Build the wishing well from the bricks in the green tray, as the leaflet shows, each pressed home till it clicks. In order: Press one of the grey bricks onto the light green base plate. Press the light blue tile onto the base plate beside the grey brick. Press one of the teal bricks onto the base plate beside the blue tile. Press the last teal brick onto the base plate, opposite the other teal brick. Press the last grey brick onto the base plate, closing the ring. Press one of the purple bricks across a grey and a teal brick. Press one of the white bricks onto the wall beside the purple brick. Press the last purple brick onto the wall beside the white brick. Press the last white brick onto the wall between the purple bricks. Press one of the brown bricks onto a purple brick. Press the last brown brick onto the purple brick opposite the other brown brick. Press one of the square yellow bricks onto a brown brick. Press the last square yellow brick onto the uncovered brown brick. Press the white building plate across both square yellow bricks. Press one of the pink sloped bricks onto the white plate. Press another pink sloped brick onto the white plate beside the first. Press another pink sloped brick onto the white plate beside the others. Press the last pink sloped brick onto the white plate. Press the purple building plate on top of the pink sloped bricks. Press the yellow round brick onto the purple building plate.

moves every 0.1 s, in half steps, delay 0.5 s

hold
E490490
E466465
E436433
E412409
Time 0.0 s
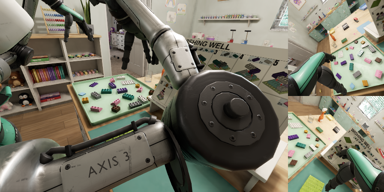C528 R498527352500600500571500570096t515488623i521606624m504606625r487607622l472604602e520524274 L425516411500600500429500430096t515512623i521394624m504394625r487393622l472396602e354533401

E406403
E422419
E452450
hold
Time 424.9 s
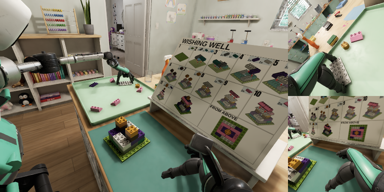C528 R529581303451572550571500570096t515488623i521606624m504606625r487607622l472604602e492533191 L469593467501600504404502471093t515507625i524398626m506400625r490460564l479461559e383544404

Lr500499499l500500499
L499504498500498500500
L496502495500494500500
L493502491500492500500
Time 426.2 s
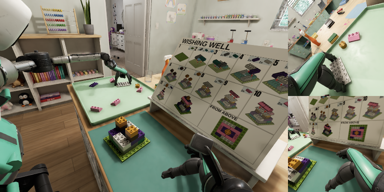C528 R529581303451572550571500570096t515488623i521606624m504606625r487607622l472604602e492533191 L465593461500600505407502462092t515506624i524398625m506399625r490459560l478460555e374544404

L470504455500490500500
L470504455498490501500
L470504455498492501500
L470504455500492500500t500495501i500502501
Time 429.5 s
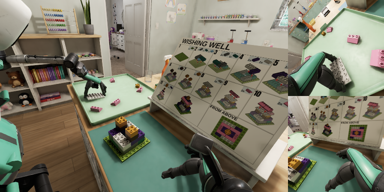C528 R529581303451572550571500570096t515488623i521606624m504606625r487607622l472604602e492533191 L432591411484599493420483443092t515505625i524398626m506398625r490459560l478460555e335539393

L480506488
L485506491497500502500
L489506493499500498500
L493508495502500496500
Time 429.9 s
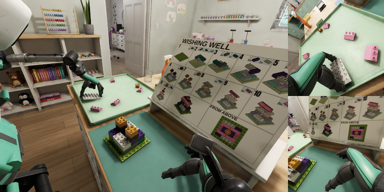C528 R529581303451572550571500570096t515488623i521606624m504606625r487607622l472604602e492533191 L427590407480597490420478444092t515505625i524398626m506399625r490459560l478460555e332539391

hold
hold
hold
L499500498498500501500t500498500i500501500m500503500
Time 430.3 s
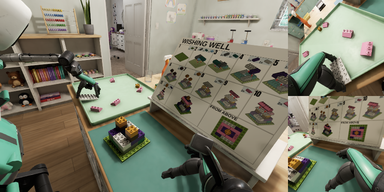C528 R529582303451572550571500570096t515488623i521606624m504606625r487607622l472604602e492533191 L424590406481598491420479444092t515505625i524398626m506399625r490459560l478460555e328538388

L497502500t500499500i500501500m500501500
L497500500t500501500i500499500m500499500
Lt500501500i500497499m500497500
L500498500t500501500m500497500
L501496502t500502500m500496500
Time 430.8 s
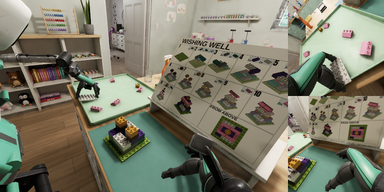C528 R529581303451572550571500570096t515488623i521606624m504606625r487607622l472604602e492533191 L424590405482598492420481443092t515505625i524398626m506399625r490459560l478460555e328538387

L501490502498500501500t500502500i500497499m500495500
L501486502t500503499r500500502l500500501
L501490502i500496498l500500502
Lr500500503l500500503
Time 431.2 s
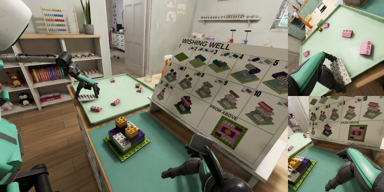C528 R529581303451572550571500570096t515488623i521606624m504606625r487607622l472604602e492533191 L423590405482598492420480444094t515508624i524399626m506399625r490459560l478460555e327538387

Li500496499l500500502
Lr500500502l500500502
Lt500498500i500498499m500501500r500501503l501501502
L500498500t500490501i500505500m500507500
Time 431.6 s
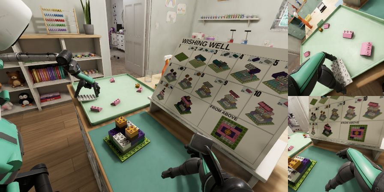C528 R529581303451572550571500570096t515488623i521606624m504606625r487607622l472604602e492533191 L424588406482598491420480444096t515510623i524398626m506393625r490459561l478460555e328537388

L501496502499504498500i500511500m500513500
L505490503496510498500t500491501m500512500
L505486506492516496500t500492501i500497499m500502500
L504488505492524496500t501477500i500504500m500508500r500500498l500500498
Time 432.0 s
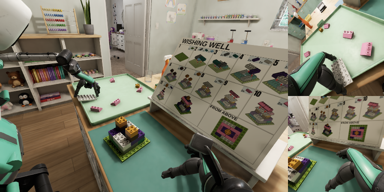C528 R529581303451572550571500570096t515488623i521606624m504606625r487607622l472604602e492533191 L424588406481598491420480444096t515511623i523397625m506393625r490459564l478460558e328537388

L502494503492532496500t500496501i500501500m500502501r499500500l500500501
L500496500492536496500t501490500i500509500m500508500r500500498l500500499
L500498500493538495500t500512499i501498499m500498500r500500501l500500501
L500498500493538495500t500509499r500500501
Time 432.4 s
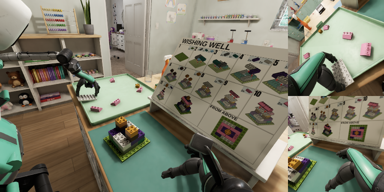C528 R529581303451572550571500570096t515488623i521606624m504606625r487607622l472604602e492533191 L425586406482598489416479450079t515500624i523406626m506405625r490460566l479461559e328537388

L500500500493536495500
L500500500493536495500
L500500500492538496500
L500500500492538496500
